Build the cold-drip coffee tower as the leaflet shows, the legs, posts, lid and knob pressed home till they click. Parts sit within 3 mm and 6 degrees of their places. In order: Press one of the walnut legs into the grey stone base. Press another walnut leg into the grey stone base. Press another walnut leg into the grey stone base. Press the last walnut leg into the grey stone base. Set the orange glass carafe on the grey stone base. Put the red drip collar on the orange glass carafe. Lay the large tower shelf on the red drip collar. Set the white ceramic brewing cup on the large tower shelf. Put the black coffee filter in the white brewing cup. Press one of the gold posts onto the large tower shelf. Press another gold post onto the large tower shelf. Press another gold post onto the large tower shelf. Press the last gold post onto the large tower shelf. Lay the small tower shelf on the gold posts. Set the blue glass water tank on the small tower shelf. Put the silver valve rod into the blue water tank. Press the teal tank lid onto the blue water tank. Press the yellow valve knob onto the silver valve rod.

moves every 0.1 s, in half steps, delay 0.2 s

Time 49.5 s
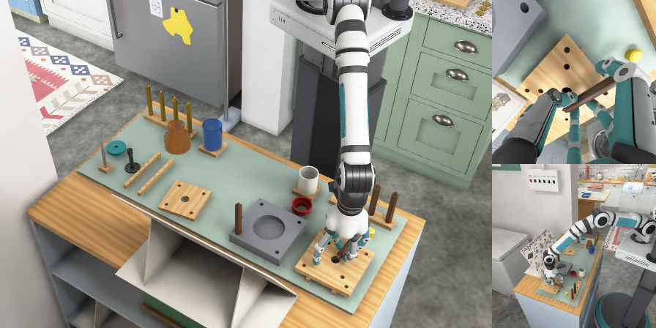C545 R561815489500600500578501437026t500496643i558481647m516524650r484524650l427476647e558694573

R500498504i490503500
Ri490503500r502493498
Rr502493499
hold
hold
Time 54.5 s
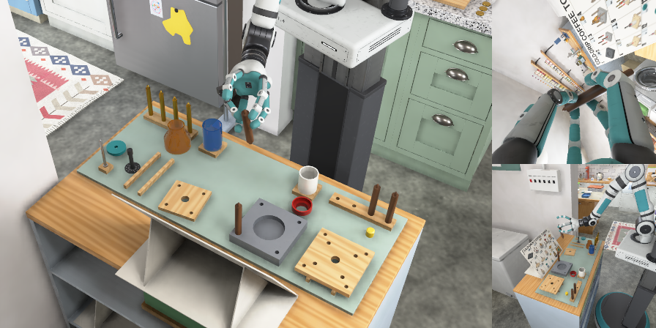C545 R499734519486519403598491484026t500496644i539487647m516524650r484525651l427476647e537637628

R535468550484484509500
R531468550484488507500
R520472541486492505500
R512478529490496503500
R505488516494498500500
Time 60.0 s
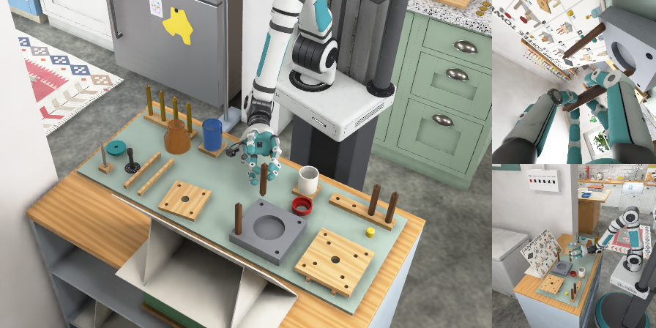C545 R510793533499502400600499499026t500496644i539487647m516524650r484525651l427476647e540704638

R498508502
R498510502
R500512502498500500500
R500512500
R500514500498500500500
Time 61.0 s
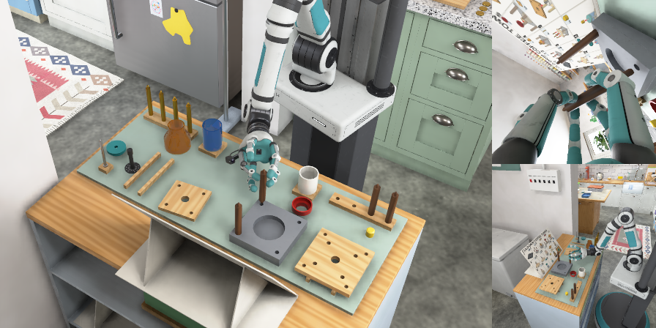C545 R510799532499500400600499499026t500496644i539487647m516524650r484525651l427476647e536707631

hold
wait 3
R498502504
R498504504
R498504502
R498504502
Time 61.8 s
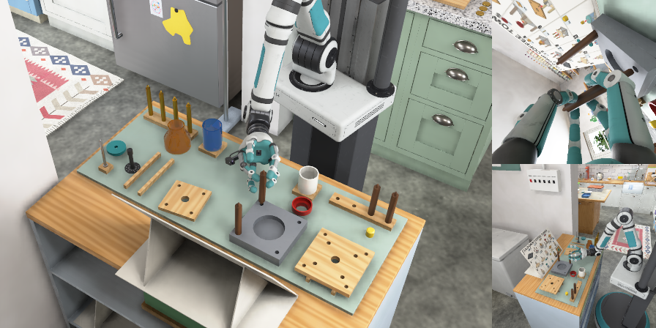C545 R510800532499500400600499499026t500496644i539487647m516524650r484525651l427476647e535707630

R500504504
R500504504
R500504502
R500504502
R500504504
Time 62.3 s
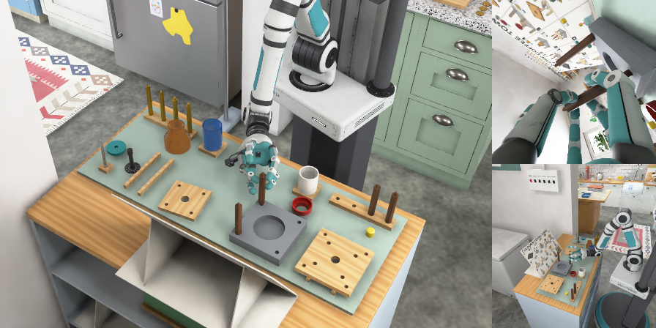C545 R510801532499500400600499499026t500496644i539487647m516525650r484525651l427476647e533708628

R500504504
R498504504
R498504502
R498504502
R500504504
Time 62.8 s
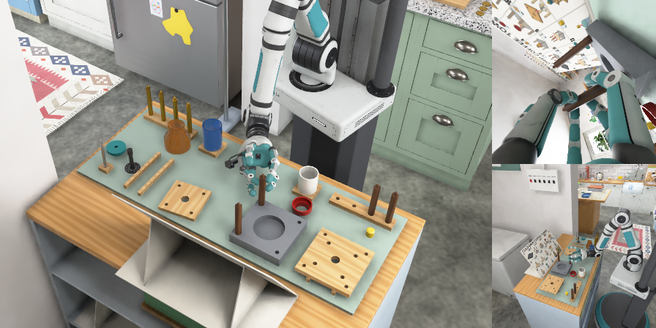C545 R510803533499500400600499499026t500496644i539487647m516525650r484525651l427476647e532709627

R500506504
hold
hold
hold
hold
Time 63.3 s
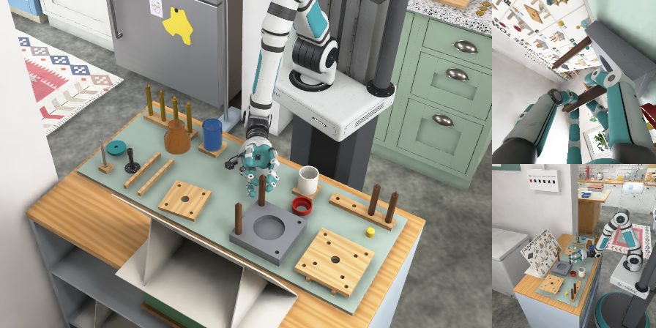C545 R509804533499499400600499499026t500497643i539487647m515525650r483525651l427476647e531710626

hold
R500506502
R500508502
R500508502
R500508502
R500510502
R500510502
hold
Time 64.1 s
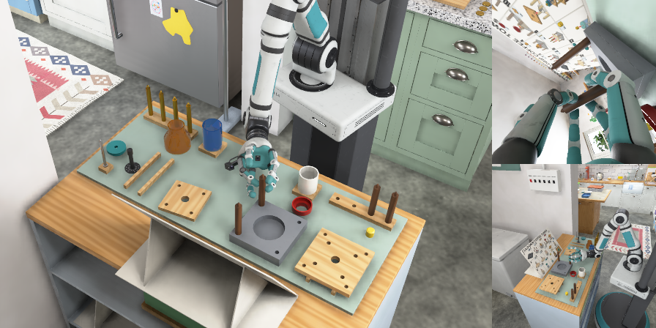C545 R509805533499499400600499499026t500497643i539487647m514525650r483525652l427476647e531710625

hold
hold
R500500502
R500496502
R500494502
R500492502
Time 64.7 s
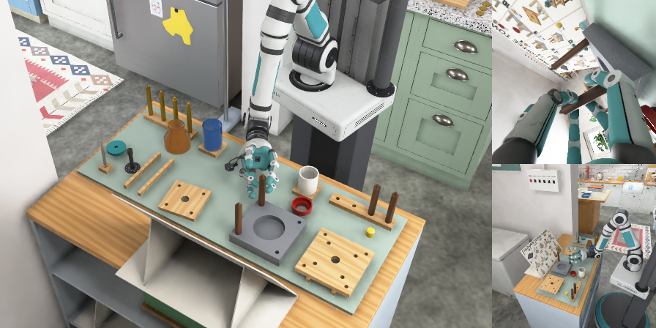C545 R509805532499499400600499499026t500497643i539487647m514525650r483525652l427476647e531711624

R500488502
R500486502
R500486502
R500486504
R500488504
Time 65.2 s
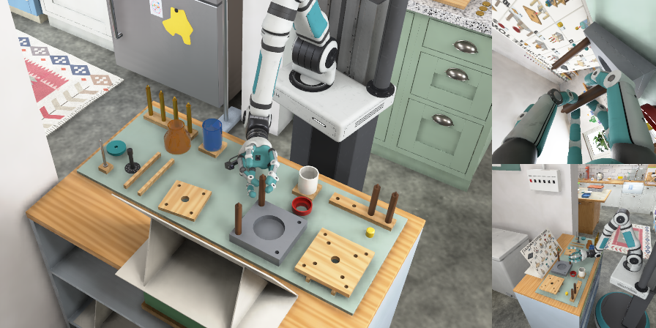C545 R509804532499500400600499499026t500497643i539487647m517525650r486525651l427476647e532709626

hold
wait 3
Rt500491501i510497500m505507500r496506500
Rt500489502m504505499r496504499
Rt500489502i510497500m503505499r495504499
Rt500489502i507498500m503505499r495504499
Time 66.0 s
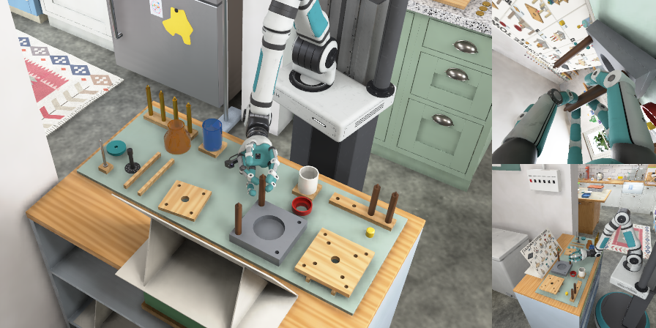C545 R510803532499500400600499499028t500496643i541487647m519526651r486526651l427476647e533709627

Rt500489502m503505499r495504499
Rt500489501m504505499r495504499
Rt500489501m504505499r495504499
Rt500492500m502503498r495504498
Rr496504498
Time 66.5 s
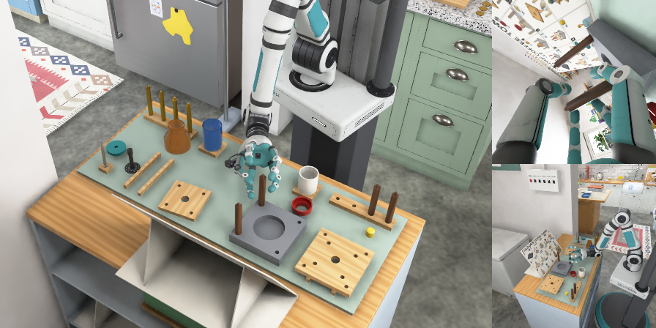C545 R510802532499500400600499499052t500477646i552483647m524533649r479532649l427476647e533709627

Rt500498500
hold
hold
hold
R500494502
R500486502e502488500
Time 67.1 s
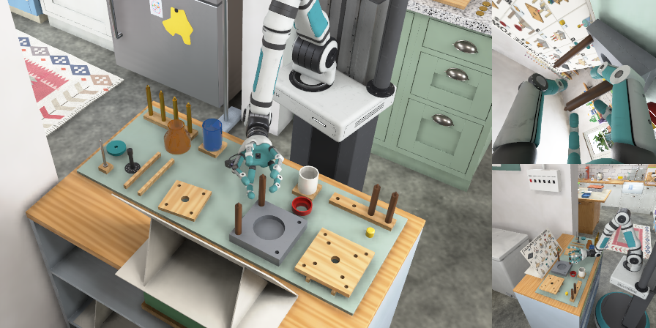C545 R510802533499500400600499499065t500469646i552483647m526536647r474537647l427476647e533709627

R500476504e500478498
R500468504e498468498
R500462504e500462498
R500454502e502456502
R500446502e506454508
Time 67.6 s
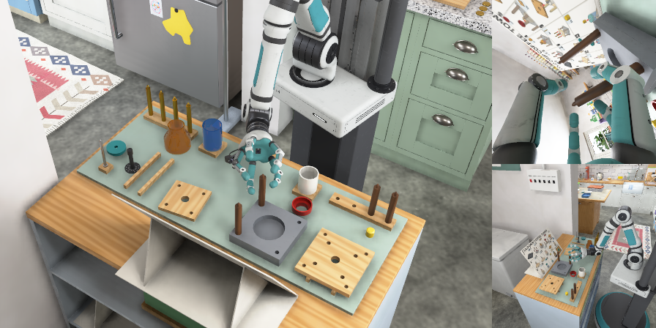C545 R510797532499500400600499499065t500469646i552483647m526536647r474537647l427476647e533704628

R500446504e507454510
R500454504e502456504
R498458502e500460500
R498460502e498462498
R500458504e500460500
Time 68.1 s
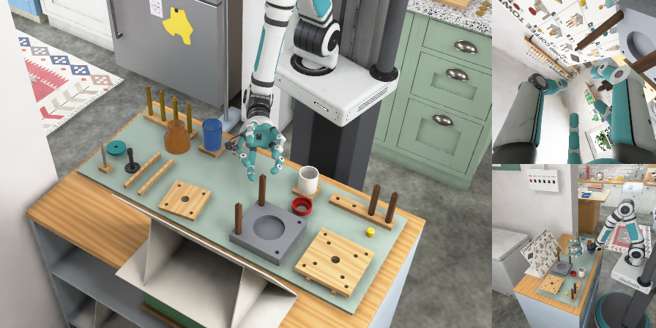C545 R510784532499500400600499499065t500469646i552483647m526536647r474537647l427476647e534692629

R500458504e500460498
R500458504e500458500
R500458504e500460500
R500460504e500460498
R500456502e500460500
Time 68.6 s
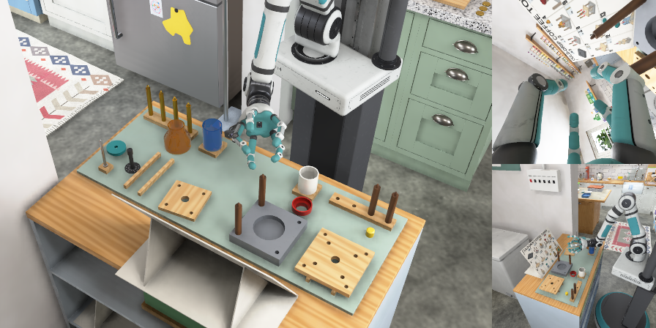C545 R510773532499500400600499499065t500469646i552483647m526536647r474537647l427476647e534681629

R500456502e500458500
R500456504e500458500
R500458504e500460498
R498456504e500458500
R498456504e500458502
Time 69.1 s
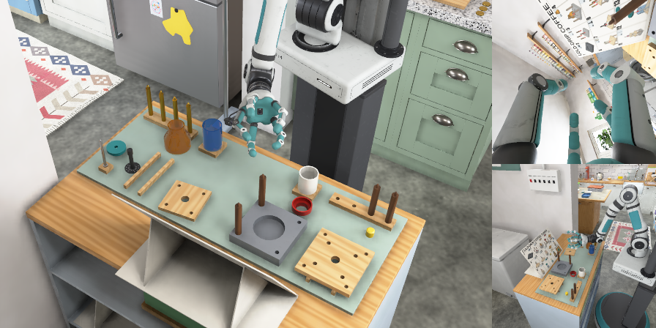C545 R510762532499500400600499499065t500469646i552483647m526536647r474537647l427476647e534670629

R500458504e500460500
R500458502e500460500
R500458502e500460500
R500458504e500460500
R500458504e500460500
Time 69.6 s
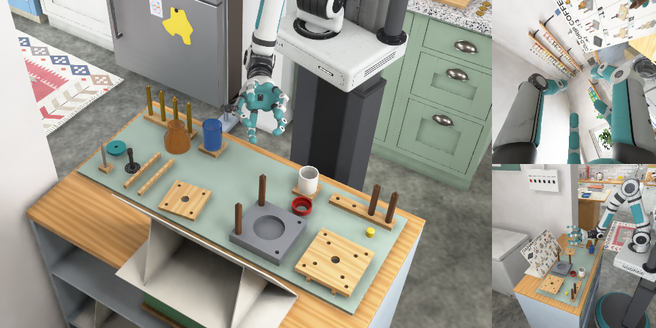C545 R509751532499500400600499499065t500469646i552483647m526536647r474537647l427476647e534659629

R500458504e500460500
R500460504e498462498
R500460504e498460498
R498460504e498460498
R498464504e496462494
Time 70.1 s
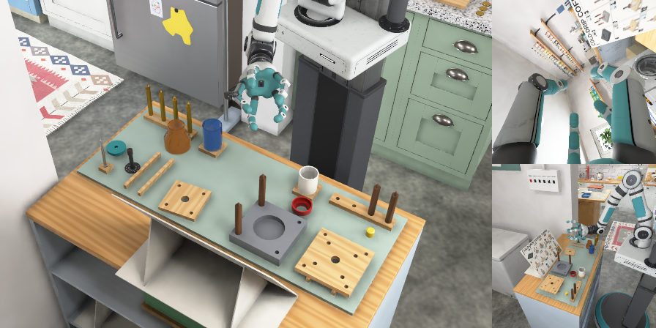C545 R510740532499500400600499499065t500469646i552483647m526536647r474537647l427476647e534648629

R500470504e493466488
R500480502e496476492
R500490502e500490498
R500494504e502498502
hold
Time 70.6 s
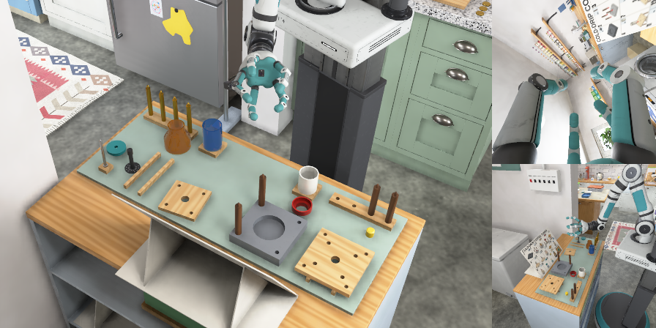C545 R510733532499500400600499499065t500469646i552483647m526536647r474537647l427476647e533639627

hold
hold
R504510492506500498500i498501500m498497500r502497500l501501500
R505524478514500495500i495502500m496494500r504495500l504502500
R502536464520504493500i491503500m494492500r506492500l507503500
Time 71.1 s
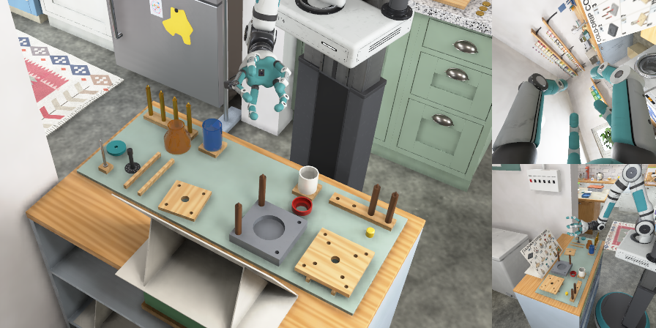C545 R510733532499500400600499499065t500469646i552483647m526536647r474537647l427476647e533639627

R498542458523510489500i489503500r506491500l509503500
R492540460525514484500i489503499m496495499r503495499l510503499
R486534465523518485500i489504499m497496499r503495499l510503499
R486530471519522485500i489504500m498497500l510503500
R488530475517522483500i496501500m499498500l511503500
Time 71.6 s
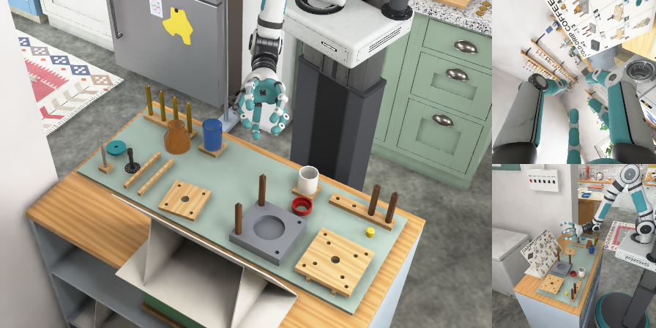C545 R509744521493520402599490491050t500469646i539487646m520528647r480527647l438480647e535640623

R493530478517522481500i496501500l511504500
R497532482517520479500i497501500l511504500
R505534484517520479500l511504500
R511534485517518479500l511504500
R523536485519516477500l511504500
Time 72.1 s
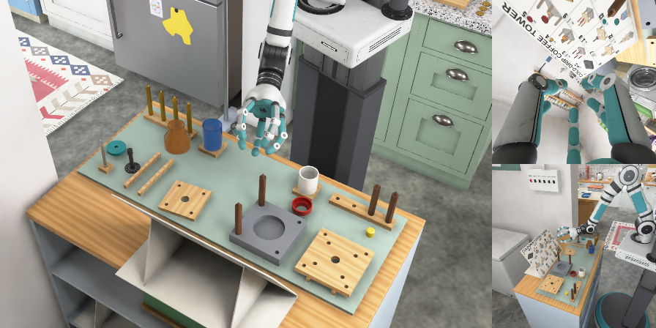C545 R506754514480538410592476469046t500469646i531490646m518525647r482525646l453485646e538642618

R533538484521512477500l511503500
R547538485521508479500t500501499i498501499m498498499r501499499l501500499
R557534487521504481500t500505498i492503497m495493497r505494498l504501498
R566530490523498483500t500499500i500500501m500500501r500500501l502501500
R568528492525494486500t500498501i502499501m501502501
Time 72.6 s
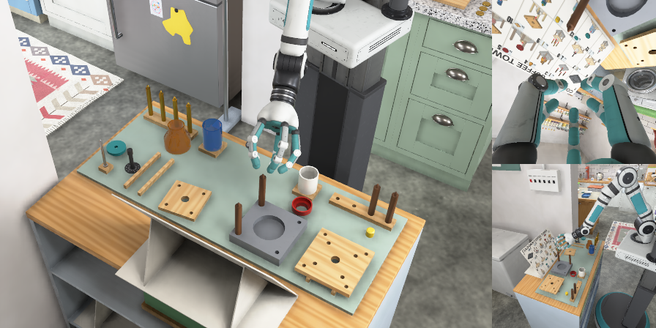C545 R516766509479558421581466453045t500470646i529491646m518525646r482524646l465489646e542644613

R570528496523492489500l502501501
R572526498523492489500i501499500m501501500r499501500l501500500
R572524500525494488500i501500500r499501500l503501500
R572522502525494488500
R575522508525492490500
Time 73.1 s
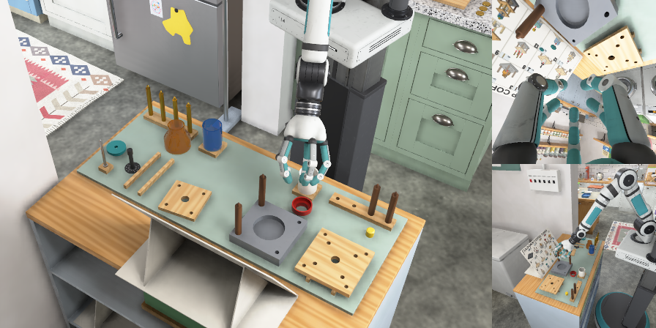C545 R535774508491576436580467449045t500469646i529490647m518525647r482524647l468490646e548645610

R575520514526494492500
R577516517528494494500
R577514519528494494500
R576510526528494494500
R574508530528494496500
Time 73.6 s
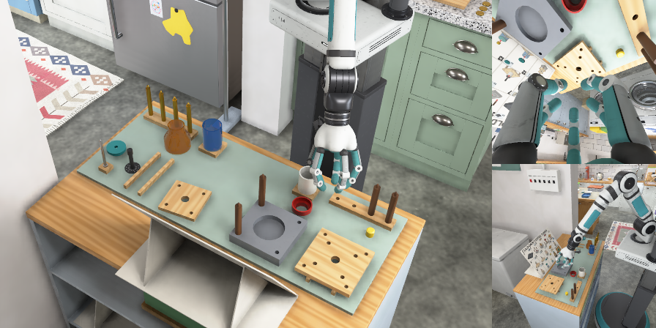C545 R555781511499590457581475446046t500469646i530491647m518524646r482525647l471491646e554647606

R572504534528496498500
R570502536528496498500
R568500538530496500500
R564502538528494502500
R556510535524496503500
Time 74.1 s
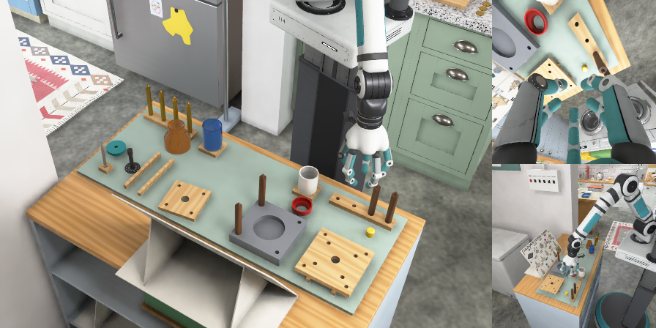C545 R575783520502598482583488445046t500469646i530491647m518524646r482525647l471491646e562649604

R544520531520498503500
R525528521512498501500
R509530510
R498520504
hold
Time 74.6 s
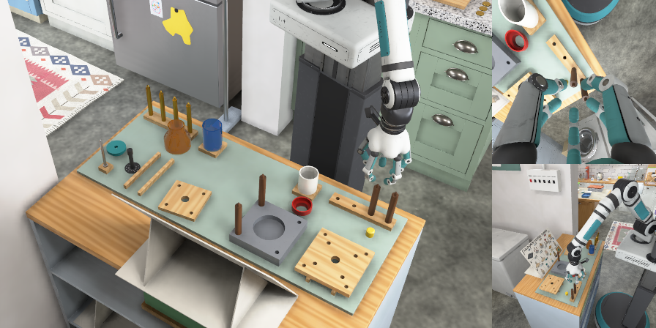C545 R587789528499600500584501446046t500469646i530491647m518524646r482525647l471491646e569654600

hold
hold
R500508502
R502520502
R502532502
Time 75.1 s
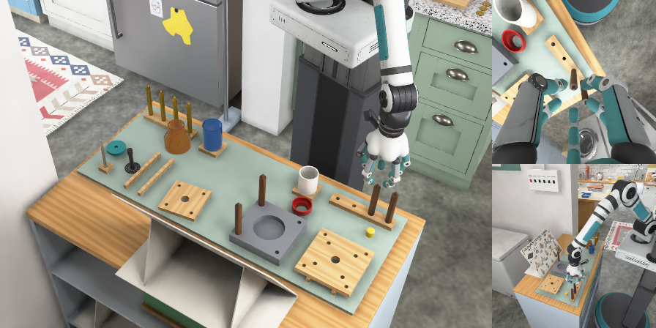C545 R586791528500600500584500446046t500469646i530491647m518524646r482525647l471491646e569655598

R500540502
R500542502
R500542502
R500544502
R498542504
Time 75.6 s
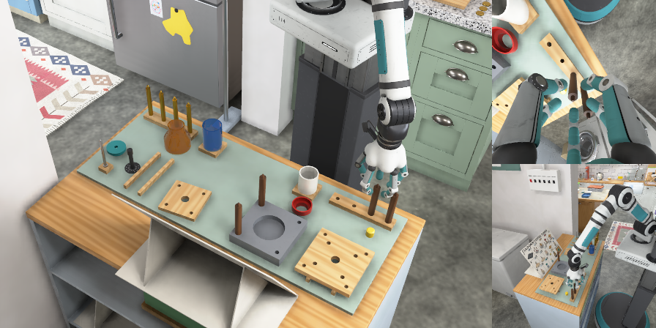C545 R587801528500600500584500446046t500469646i530491647m518524646r482525647l471491646e571660594

R498534504
R498522502
hold
R500500502
hold
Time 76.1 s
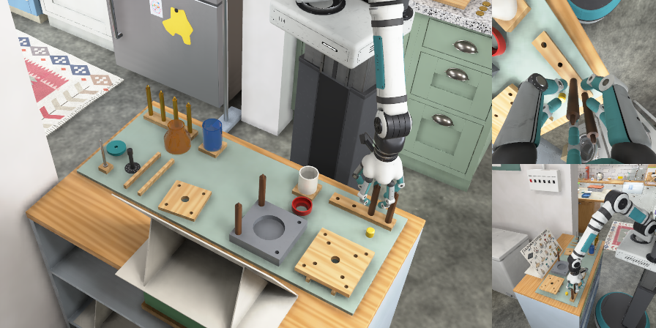C545 R587810528500600500584500446046t500469646i530491647m518524646r482525647l471491646e572667589

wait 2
Rt500503500i497501500m498497500r502497500l503501500
Rt500505500i495501500m497496500r503496500l504501500
Rr503496500l504501500
Rt500505500i495501500m497496500r503496500l504501500
Rt500505500i495502500m497496500r503496500l504501500
Rt500505500i495502500m497496500r503496500l504501500
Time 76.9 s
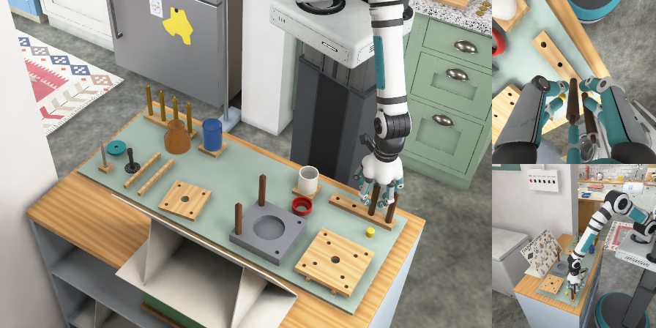C545 R587810528500600500584500446037t500474646i526492647m515521647r484521647l474492646e572667589

Rt500505500i495502500m497496500r503496500l504501500
Rt500505500i495502500m497496500r504495500l504501500
Rt500505500i495502500m497496500r504495500l504502500
Rt500505500i495502500m497496500r504495500l504502500
Rt500505500i494502500m497496500r504495500l505502500
